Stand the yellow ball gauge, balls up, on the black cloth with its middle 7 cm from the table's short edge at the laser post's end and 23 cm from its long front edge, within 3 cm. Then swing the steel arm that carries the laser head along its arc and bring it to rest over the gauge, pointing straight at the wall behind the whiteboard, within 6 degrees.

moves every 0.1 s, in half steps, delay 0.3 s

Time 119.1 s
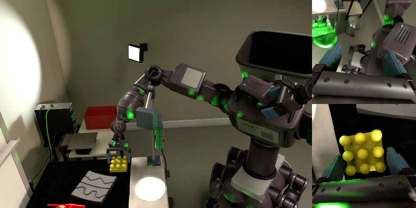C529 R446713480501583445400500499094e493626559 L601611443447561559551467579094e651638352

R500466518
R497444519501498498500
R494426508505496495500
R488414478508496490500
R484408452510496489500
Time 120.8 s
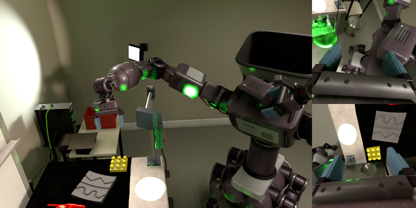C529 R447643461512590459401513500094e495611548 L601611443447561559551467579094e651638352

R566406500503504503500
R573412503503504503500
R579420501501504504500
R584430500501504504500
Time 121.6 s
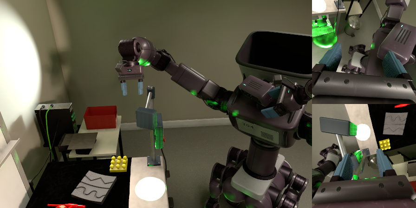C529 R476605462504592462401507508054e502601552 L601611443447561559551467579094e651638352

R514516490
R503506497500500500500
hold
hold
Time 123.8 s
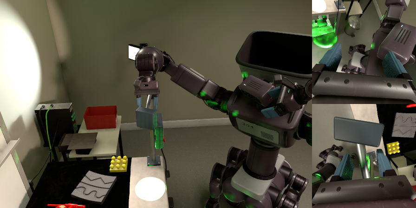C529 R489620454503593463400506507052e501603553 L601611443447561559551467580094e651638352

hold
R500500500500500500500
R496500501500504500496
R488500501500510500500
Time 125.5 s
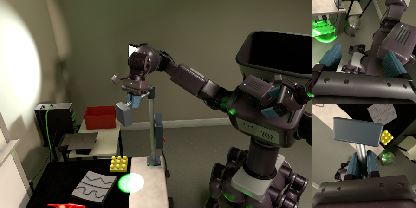C529 R471620461481593468422506563016e501604555 L601611443447561559551467580094e651638353

R478500536500538502500
R481500538500538502500
R482500537500538500500
R486500536500536500500
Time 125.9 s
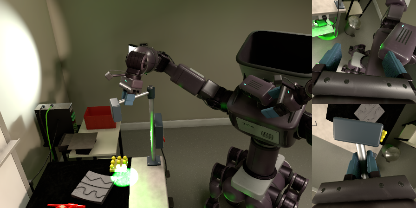C529 R465620467473593475443506582016e501605558 L601611443447561559551467579094e651638353

R490498535500534500500
R493498531500530500500
R496498526500524500500
R499498519500518500500
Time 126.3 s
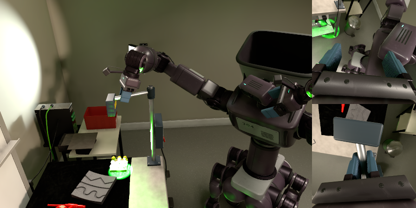C529 R461620475466593483468506595016e501607561 L601611443447561559551467579094e651638353

R499498515500514500500
hold
hold
hold
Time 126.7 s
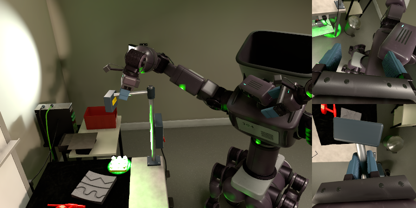C529 R459620481464593490486506599016e501609563 L601611443447561559551467579094e651638353

hold
hold
R504498499
hold
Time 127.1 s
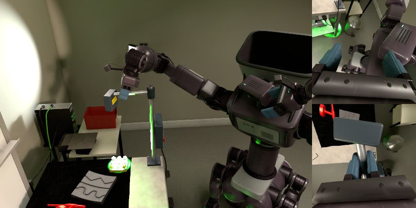C529 R459620482464593491489506599016e501609563 L601611443447561559551467580094e651638353

hold
hold
R504496499500502500517
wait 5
R500496502500500500540
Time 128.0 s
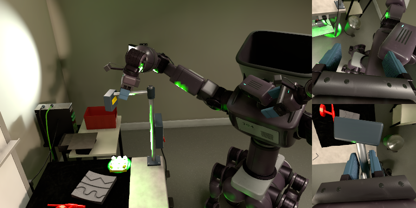C529 R460619482464593491489506599032e501609563 L601611443447561559551467580094e651638353

R507480502500500500540
R511458501500500500540
R513440501500500500533
R510424500
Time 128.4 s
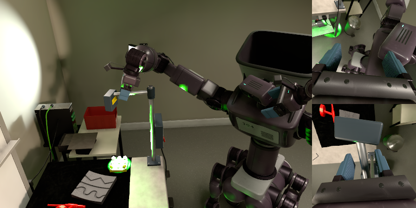C529 R460619482464593491490506599054e501609563 L601611443447561559551467579094e651638353

R501410496e514458466
R492408492e516454457
R483420490
R481436490
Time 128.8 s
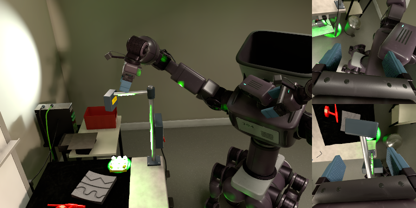C529 R462604482464593491490506599094e503603560 L601611443447561559551467579094e651638353

R484454494
R489474497
R493490498
hold
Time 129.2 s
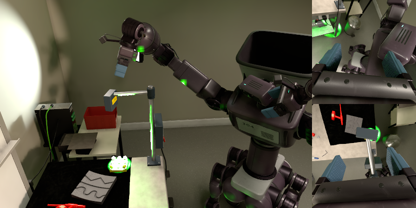C529 R459588480464593491489506599094e506594551 L601611443447561559551467580094e651638353

hold
hold
hold
hold
R499502502
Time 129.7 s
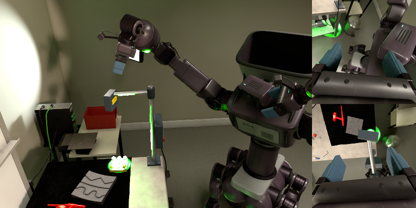C529 R458586480464593491489506599094e507591548 L601611443447561559551467580094e651638353

hold
R498500500
hold
hold
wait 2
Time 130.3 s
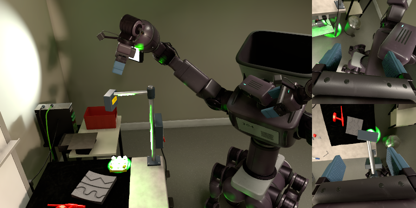C529 R457586480464593491489506599094e507592548 L601611443447561559551467580094e651638353

hold
hold
hold
hold
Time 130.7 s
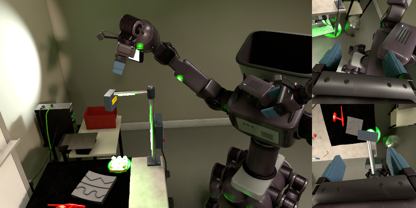C529 R457586480464593491489506599094e507592548 L601611443447561559551467580094e651638353

hold
hold
hold
hold
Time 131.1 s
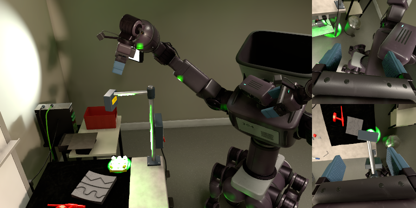C529 R457586480464593491489506599094e507592548 L601611443447561559551467580094e651638353

done
